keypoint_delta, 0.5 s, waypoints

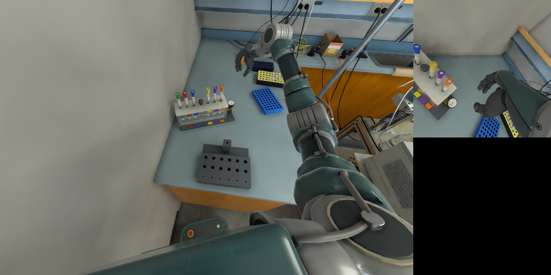R 170 441 648, -3 100 2, -48 -3 88, 30, tips 15 24 124, 24 69 125, 7 69 125, -10 41 66, -21 39 60. Base. Head -13 58. Camera 736, 0 85 53, 100 0 0

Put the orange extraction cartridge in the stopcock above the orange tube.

done
